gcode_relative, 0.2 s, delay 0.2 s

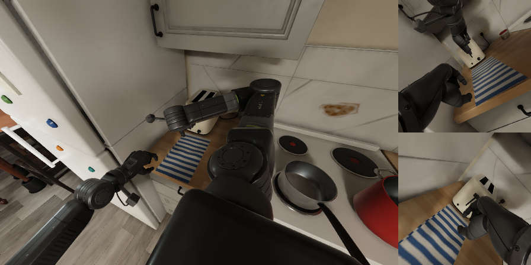R 286 -488 141, 5 -17 -98, 30 -94 17, 13, tips 15 28 124, 15 67 125, 6 43 74, -10 41 66, -22 39 59. L 337 -302 88, 1 -53 -85, 0 85 -53, 13, tips 15 -27 124, 15 -67 125, 6 -43 74, -10 -40 66, -21 -39 59. Camera 26 -81 563, 31 -68 -67, -91 -41 0

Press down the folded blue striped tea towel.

T1 G91 G1 X0.0 Y0.0 Z0.0 A0.0 B0.0 C0.0 S12.7
T2 G91 G1 X-7.2 Y22.8 Z13.5 A-2.1 B-1.0 C-0.9 S12.9
